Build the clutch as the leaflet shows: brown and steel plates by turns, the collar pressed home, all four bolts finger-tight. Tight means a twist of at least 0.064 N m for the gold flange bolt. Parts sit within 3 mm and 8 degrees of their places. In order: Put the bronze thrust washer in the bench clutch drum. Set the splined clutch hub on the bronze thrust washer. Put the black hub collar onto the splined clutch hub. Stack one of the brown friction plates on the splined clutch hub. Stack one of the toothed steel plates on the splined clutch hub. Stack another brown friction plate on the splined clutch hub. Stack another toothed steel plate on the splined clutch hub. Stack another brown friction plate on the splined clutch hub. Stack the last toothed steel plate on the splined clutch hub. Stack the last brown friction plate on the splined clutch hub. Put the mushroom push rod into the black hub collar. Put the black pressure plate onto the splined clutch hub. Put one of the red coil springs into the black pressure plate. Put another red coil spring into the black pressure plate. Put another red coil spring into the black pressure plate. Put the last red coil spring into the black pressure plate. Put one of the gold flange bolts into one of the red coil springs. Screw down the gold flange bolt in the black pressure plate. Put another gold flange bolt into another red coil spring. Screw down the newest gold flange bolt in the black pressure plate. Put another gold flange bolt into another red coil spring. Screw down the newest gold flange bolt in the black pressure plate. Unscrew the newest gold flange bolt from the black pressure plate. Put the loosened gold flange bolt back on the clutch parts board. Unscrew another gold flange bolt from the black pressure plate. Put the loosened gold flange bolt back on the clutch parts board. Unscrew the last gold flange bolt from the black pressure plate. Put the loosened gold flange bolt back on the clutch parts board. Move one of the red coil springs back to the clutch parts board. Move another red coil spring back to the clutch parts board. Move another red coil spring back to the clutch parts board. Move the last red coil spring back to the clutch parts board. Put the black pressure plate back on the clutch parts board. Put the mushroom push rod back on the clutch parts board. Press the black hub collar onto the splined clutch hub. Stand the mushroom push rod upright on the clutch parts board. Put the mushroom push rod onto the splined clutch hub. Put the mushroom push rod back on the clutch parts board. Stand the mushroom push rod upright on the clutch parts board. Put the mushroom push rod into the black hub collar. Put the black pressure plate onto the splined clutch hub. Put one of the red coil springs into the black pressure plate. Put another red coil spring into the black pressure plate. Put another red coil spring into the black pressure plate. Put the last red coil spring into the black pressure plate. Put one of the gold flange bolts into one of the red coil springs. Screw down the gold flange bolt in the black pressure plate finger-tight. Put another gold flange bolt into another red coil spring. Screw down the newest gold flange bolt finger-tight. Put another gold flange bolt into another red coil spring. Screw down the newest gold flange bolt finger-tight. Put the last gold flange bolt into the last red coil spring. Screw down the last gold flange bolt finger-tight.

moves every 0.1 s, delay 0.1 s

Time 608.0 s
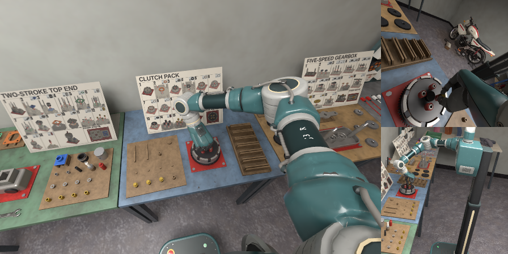C553 R518656338500600500559500419000t517536624i516556625m507545562r490543556l478542551e560570320 E489553

R498499497500526500500t500499500i500501500
R498498497501544500500t500499500i500501500e519505494
R498498498501552501500t500498500i500502500
R498498499500554501500t500498500e532505488
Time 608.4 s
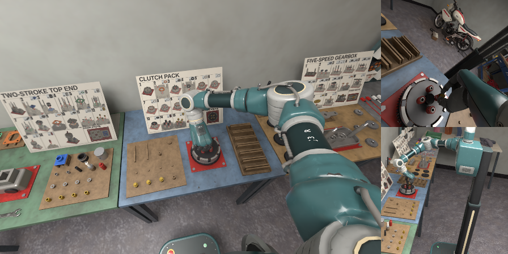C553 R517655338501600501516501401003t517533625i516558626m507545562r490543556l478542551e568572318 E489553

R499499498500554501500t499496499i499504499m500500502r500499502l500499501
R500499499500553501500i499505500m500497504r501496504l501498505e540502481
R500500498501553501500t499498500m500500505r500499505l500499503
R500500498501554501500m500498505r500499503l501499505e541496476
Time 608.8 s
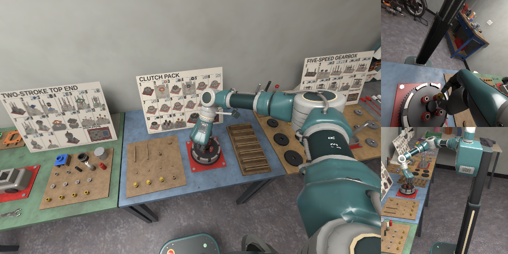C553 R517655338501600500449500414008t516530624i516562625m507544564r490542558l478541553e580573312 E489553

R499499499501554501500m499500507r500501504l501499504
R499499499501552501500
R499500498500543501500r500501503l500499502e523488484
R499499498501534501500m500500502r500500502l500500502
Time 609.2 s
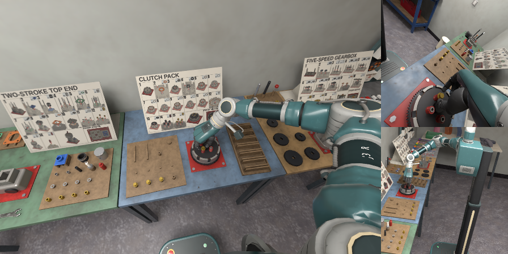C553 R517655338501600500401501485009t516529624i515564625m506543572r490541563l479539558e598569301 E489553

R499499499501530500500m500500502l500500501e509485495
R499500498501528500500r500499501
R499499498500526501500r500499501e507496494
R498499497500525501500
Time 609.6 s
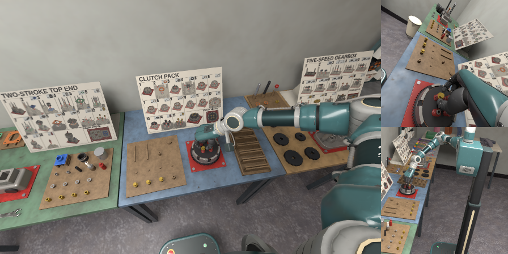C553 R517655338501600500404501528009t516529624i515564625m506543574r490541565l479539559e601564299 E489553

R499500498500525500500
R499499499501525500500
R499500499501530500500
R499500500501535500500
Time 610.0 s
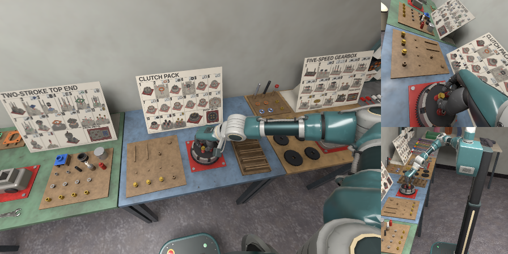C553 R517655338501600500421501561009t516529624i515564625m506543574r490540566l479539559e604571294 E489553

R499499500501540500500
R499499500501546500500e488526502
R499499500501551500500
R498500500501554500500
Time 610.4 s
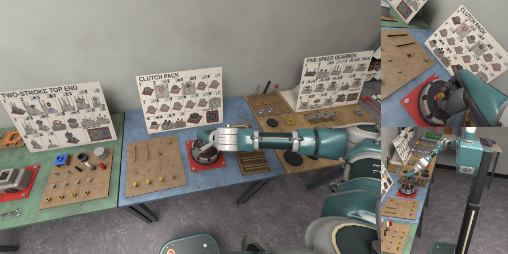C553 R517655338500600500472500596009t516529624i515564625m506543574r490540566l479539559e599583294 E489553

R498501499500554500500e463531515
R499501499500554500500
R499501498500549499500
R499501497500529499500e475515507
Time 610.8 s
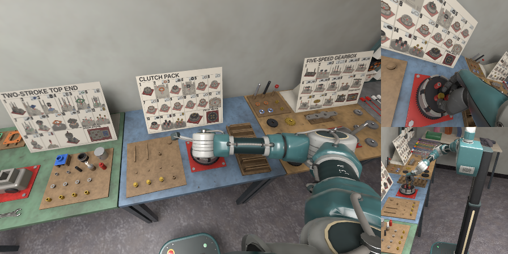C553 R517655338499600500549500587009t516529624i515564625m506543574r490540566l479539559e584597299 E489553

R499500498500510499500
hold
R500500498499500499500
hold
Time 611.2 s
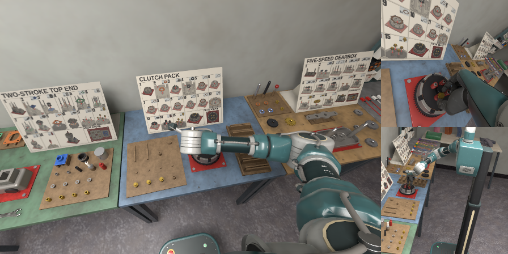C553 R517655338500600501563500577009t516529624i515564625m506543574r490540566l479539559e581597300 E489553

R498500499500497499500
R499500499500486500500
R500500499499475500500
R501500499500471500500
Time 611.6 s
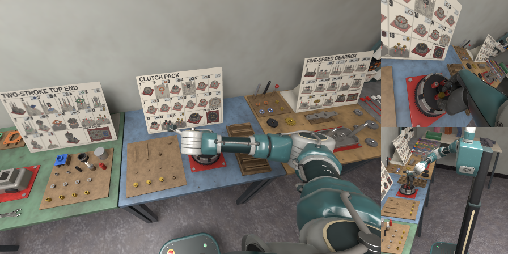C553 R518656338500600500552500586009t516529624i515564625m506543574r490540566l479539559e586594299 E489553

R499500499500473500500
R499499499500483500500
hold
hold
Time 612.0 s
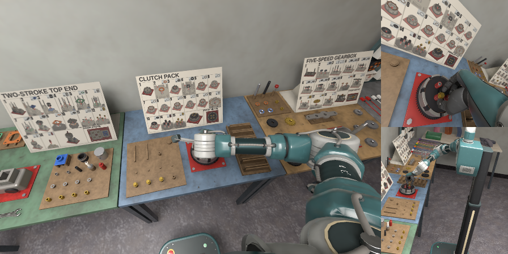C553 R517656338500600500523500597009t516529624i515564625m506543574r490540566l479539559e591591297 E489553

hold
hold
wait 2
R501500499
Re502495502
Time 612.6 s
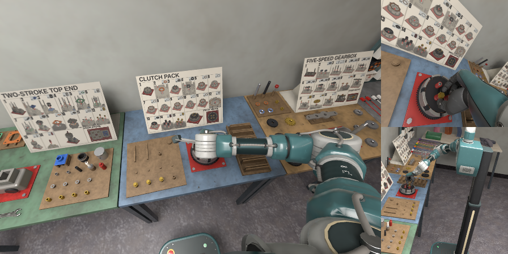C553 R517656338500600500523500597009t516529624i515564625m506543574r490540566l479539559e591591297 E489553

hold
hold
Rt500501500i500499500
R499499498500499500500t499505500i500495500
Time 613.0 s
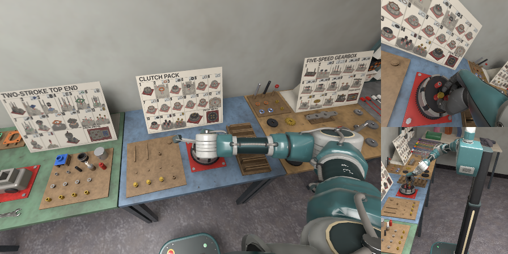C553 R518656338500600500523500597009t516529624i515564625m506543574r490540566l479539559e592589297 E489553

R498499499500497500500
R499499499501496500500t500505500i501494500
R499500499501493500500t500505500i501494500
R499500498500482499500t500505500i500499500
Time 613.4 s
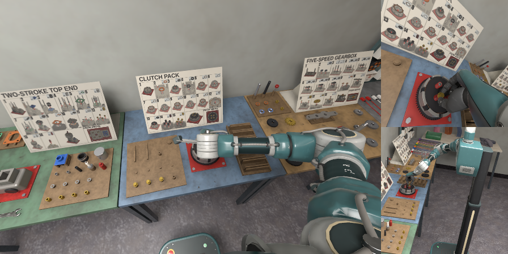C553 R518656338500600500516500599002t515534625i516559626m506543575r490540566l479539559e593589297 E489553

R499500499500470499500t500503499i500495498m500500499
R499500499499459500500t501507497i502490496m500500497r500500498l500500498
R500500499499451500500t501509497i502488496r500500497l501500497e525469490
R500500498500452500500m500500497r500500497
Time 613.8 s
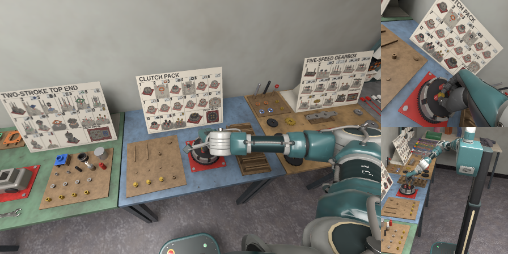C553 R517656338501600499460501592000t516535624i516558626m506543572r490540564l479539558e602579293 E489553

R499499498500457500500t500510497m500500497r500500497l501501497
R499500498499463500500m500500497r500500497
R499499499499470501500m500500497r500500497l500500498e497473512
R500499498500475501500m500500497r500500497l500500498
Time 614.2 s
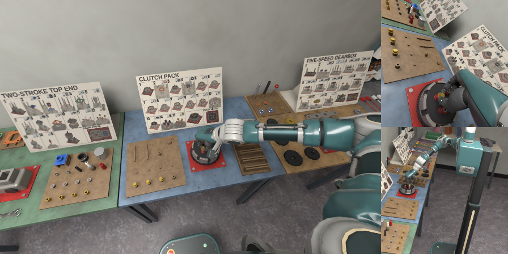C553 R517656338501600500421501561000t515536624i516558626m506544569r490540561l479540555e604572294 E489553

R500500498500478500500
R500500498500479500500m500500497r500501498l500501498
R500500499500478499500
R499500499500475499500m500500497r499501498l500501498e496511502
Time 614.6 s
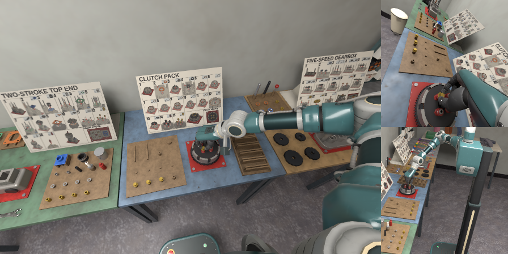C553 R518656338501600500404501528000t515536624i516558626m506544565r490541558l479541552e600561300 E489553

R499500498499472500500e499525496
R499500498499472500500e496529497
R499500498500468500500m500501499r500502499l500501500
R499500498500457500500
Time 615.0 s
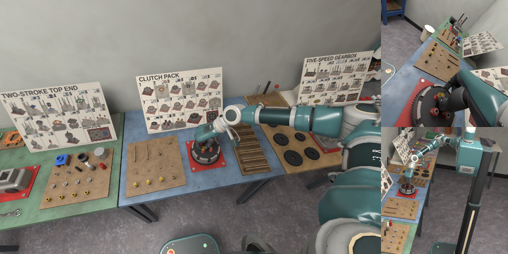C553 R517655338501600500401501485000t515536624i516558626m506544564r490542556l478541551e598571300 E489553

R499500498499449499500
R499500498499446499500
R500499499500445499500e459505525
R500499499500445499500
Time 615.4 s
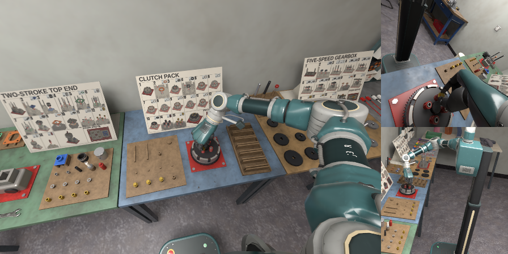C553 R517655338500600500432500426001t515536624i516558626m506545563r490543556l478542551e587575307 E489553

R500499499500445499500e458497521
R500499498500445499500
R499499499500445499500e462491516
R499500499500445498500
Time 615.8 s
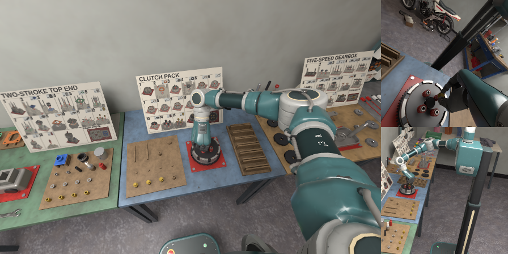C553 R517655337499600499517500401001t515535624i516557626m506545563r490543556l478542551e567573318 E489553

R500499500501454498500e475491509
R500499499501474499500
hold
hold
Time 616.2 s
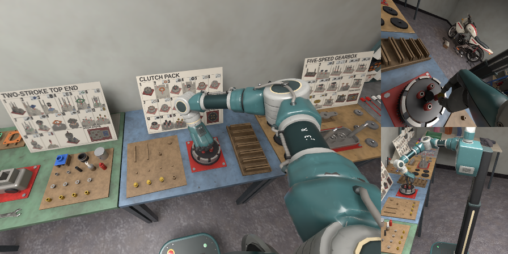C553 R518655338500600500557500418001t515535624i516557626m506545563r490543556l478542551e562571320 E489553

hold
R499500499500503499500t501506498i501494498
R499500499500509500500t500501500i500499500
R499499499501528500500t500499500i500501500
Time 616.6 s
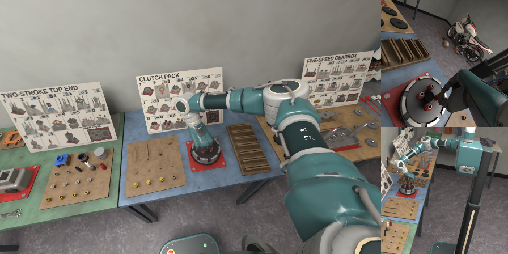C553 R518656338501600500554499416002t515535624i516557626m506545563r490543556l478542551e561571320 E489553

R500499499501546500500t500499500i500501500e521506493
R500499499501555501500t500498500i500502500
R500499499501557501500t500498500i499503500e537504486
R500499498500558501500t500495500i499506500m500499503r500498502l500499502
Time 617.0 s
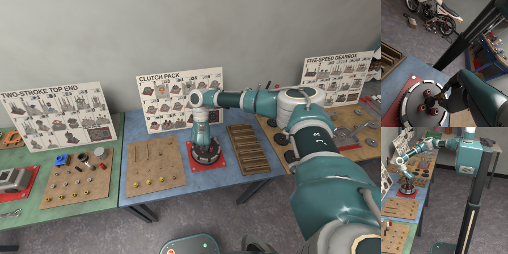C553 R518655338501600500479501402005t515532625i516560626m506545563r490543556l478542551e574573315 E489553

R499499498500558501500t500496500m500498504r500499504l500499503e543501478
R499500499501557501500m500499507r500497505l501498505
R499500499501556501500r500499506l500499503e541495474
R499500499501554501500m500500503l500500503
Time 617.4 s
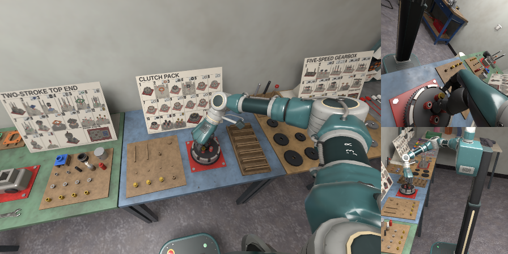C553 R517656338501600499413501451011t515528625i515565626m506543570r490540562l478540556e591573305 E489553

R499500499501551501500m500500502r500501503l500500502
R499500498501536501500m500500502r500500502e519490486
R498499498m500500502r500500502l501500501
R497499499501503501500m500500502l501500501
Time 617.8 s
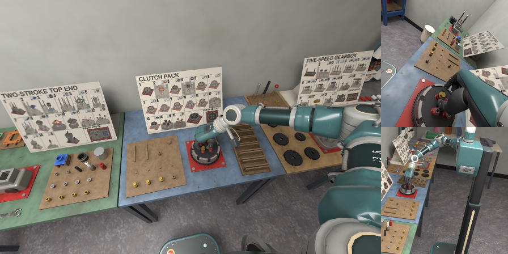C553 R517656338501600499400501500011t515528625i515566626m507543572r490540565l478540558e599569300 E489553

Rm500500502r500500501
Rm500501502l500499501
R501500498501508499500
R500500499501520499500
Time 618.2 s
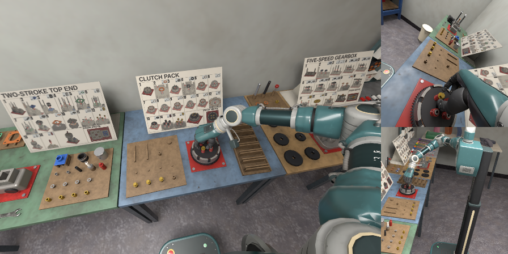C553 R517656338501600500400501505011t515528625i515565626m507543574r490540566l478539559e600569299 E489553

R499499499500527500500
R498498498500527501500e508500492
R498498498501527501500e509512487
R499499499501523500500e508518486
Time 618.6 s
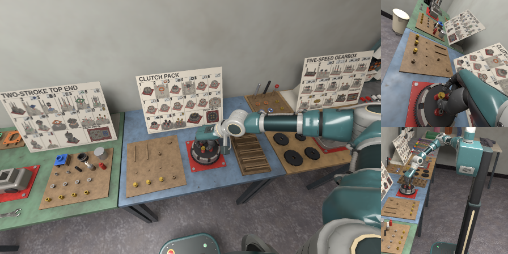C553 R517655338500600500410500543011t515528625i515565626m507544574r490540566l478539559e603569295 E489553

R499499500501513500500
hold
hold
R499500499500500500500
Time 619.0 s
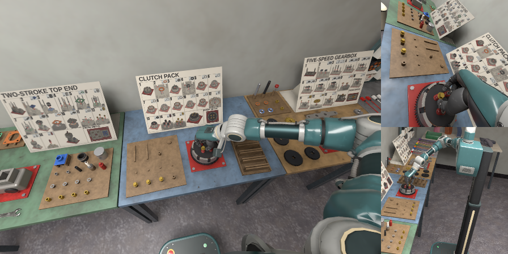C553 R517655339500600500415500553011t515528625i515565626m507544574r490540566l478539559e604572293 E489553

Rt501505500i501494500
Rt501506500i501493500
Rt501506500i501493500
Rt500505500i501493500
Ri500496500
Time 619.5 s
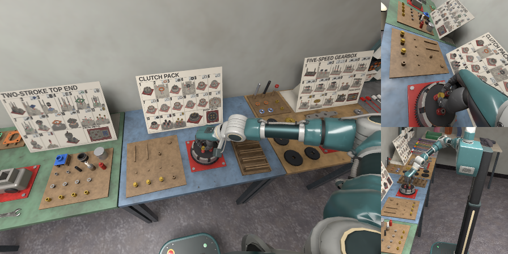C553 R517655339500600500415500553003t515534625i516559626m507544574r490540566l478539559e604572293 E489553

Rt500505498i501494498m500500499r500500499
Rt500507497i501493497m500500497r500500497l501500497
Ri501493497
R499500498500496500500t500509498i501490497m500500497r500500497
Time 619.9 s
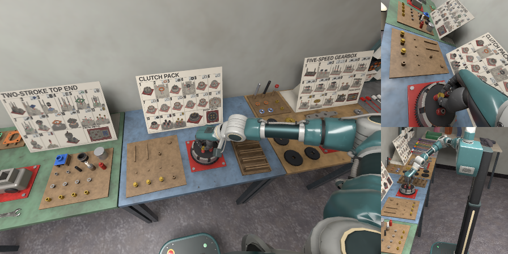C553 R517655339500600500415500553001t515534624i516557626m507544573r490540564l479539557e604572293 E489553

R499500497500487500500m500500497r500500497l500500498
R499500498499479499500m500500497l500500498
R500500499499475499500m500500497r500500497l500501498
R499500499500474500500
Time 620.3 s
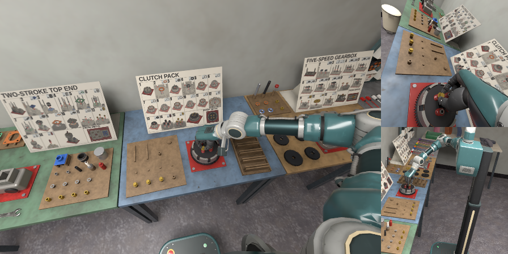C553 R517655339501600500406501534001t516535625i516558626m507544569r490540561l479539555e602568297 E489553

R499500498500469500500m500500497r500501498l500501499e492513504
R499500497500462500500
R499500497500456500500
R499500499500454500500t496508498r499501499l500500499
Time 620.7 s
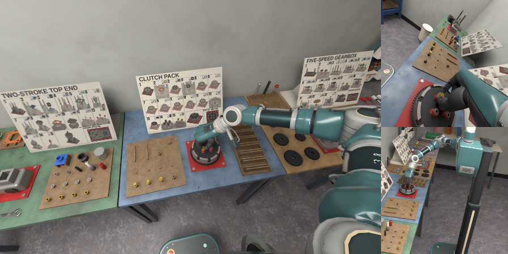C553 R517656338500600500401500485000t518535625i516557626m507544566r490541559l478541553e597574300 E489553

R498500500500462500500
R498500500500480499500
R499500500500494499500
hold
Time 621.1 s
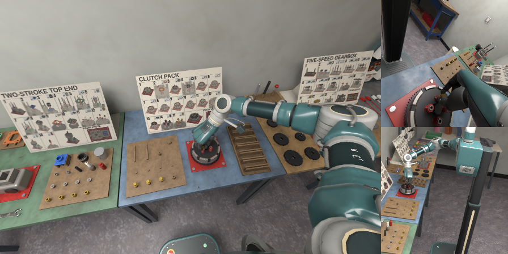C553 R517655338500600500417500445000t518536625i516557626m507544566r490542558l478541553e591576305 E489553

hold
hold
R498499501
R498497501
R498496501
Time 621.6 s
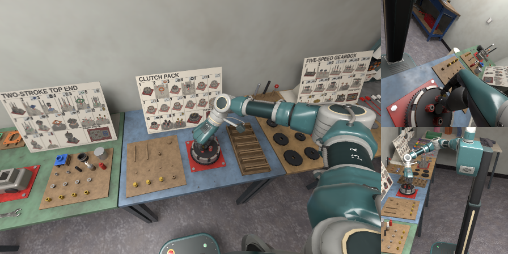C553 R517655338500600499417500444000t516536625i516555626m507544566r490542558l478541553e590576305 E489553

R499500500
R498501500
hold
hold
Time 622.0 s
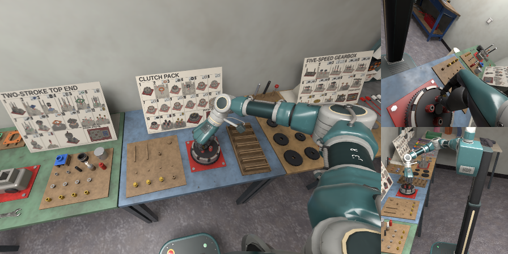C553 R517655338500600499417500444000t516536625i516554625m507544566r490542558l478541553e590576305 E489553

hold
hold
R499500499500500500500i501495498
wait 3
R499499499500500500500
